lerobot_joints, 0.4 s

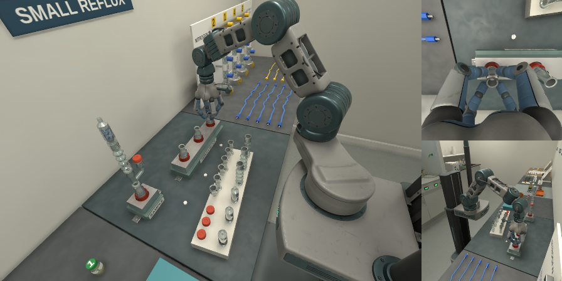R joints 64 -50 34 88 0 58 -59, 559 -253 120, 0 0 -100, 70 71 0, 32, tips 0 -24 157, 25 0 157, 0 27 157, -25 0 157. Torso joints 593. Base. Camera 193 390 604, 38 -65 -66, -89 -45 -7
{"j1.pos": 63.7, "j2.pos": -49.9, "j3.pos": 33.8, "j4.pos": 88.1, "j5.pos": -0.1, "j6.pos": 58.2, "j7.pos": -59.2, "grip.pos": 20, "thumb_x.pos": 0.0, "thumb_y.pos": -23.7, "thumb_z.pos": 157.5, "index_x.pos": 25.3, "index_y.pos": 0.0, "index_z.pos": 157.3, "middle_x.pos": 0.0, "middle_y.pos": 27.5, "middle_z.pos": 157.5, "ring_x.pos": -25.2, "ring_y.pos": 0.0, "ring_z.pos": 157.4, "t1.pos": 593.1, "forward.pos": 0.0, "left.pos": 0.0, "turn_left.pos": 0.0}

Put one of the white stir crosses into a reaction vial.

{"j1.pos": 63.2, "j2.pos": -53.2, "j3.pos": 24.7, "j4.pos": 93.0, "j5.pos": 0.0, "j6.pos": 62.3, "j7.pos": -55.4, "grip.pos": 24, "thumb_x.pos": 0.0, "thumb_y.pos": -29.2, "thumb_z.pos": 157.5, "index_x.pos": 28.8, "index_y.pos": 0.0, "index_z.pos": 157.2, "middle_x.pos": 0.0, "middle_y.pos": 29.1, "middle_z.pos": 157.5, "ring_x.pos": -28.2, "ring_y.pos": 0.0, "ring_z.pos": 157.4, "t1.pos": 593.1, "forward.pos": 0.0, "left.pos": 0.0, "turn_left.pos": 0.0}
